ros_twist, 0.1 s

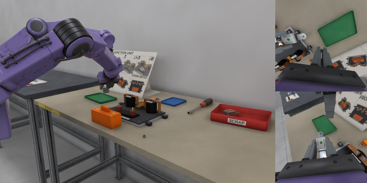R 558 117 127, 9 81 -58, 99 -11 0, 31. L 619 219 150, 0 0 -100, 44 90 0, 9. Base. Camera 160 -939 381, 47 85 -25, 87 -49 -2

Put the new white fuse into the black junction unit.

right_twist: {linear: {x: 0.000, y: 0.000, z: 0.000}, angular: {x: 0.00, y: 0.00, z: 0.00}}
right_gripper: {position: 0.021}
left_twist: {linear: {x: -0.005, y: 0.005, z: 0.003}, angular: {x: 0.00, y: 0.00, z: 0.00}}
left_gripper: {position: 0.000}
cmd_vel: {linear: {x: -0.011, y: 0.000}, angular: {z: -0.03}}
